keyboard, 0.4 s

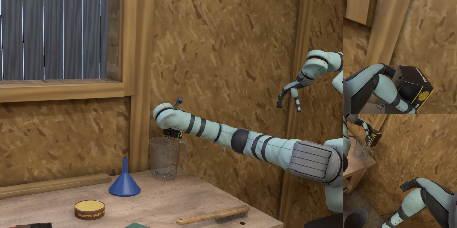R 449 261 1565, 0 100 0, -52 0 85, 81, tips 13 -10 103, 18 89 104, 3 89 105. L 17 349 1635, 56 41 72, 79 0 -61, 65, tips 9 5 104, 17 -72 105, 3 -74 105. Camera 568, 1 19 98, 100 -4 0

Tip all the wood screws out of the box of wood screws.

L> a10 f3 s8 i7 l11 x15
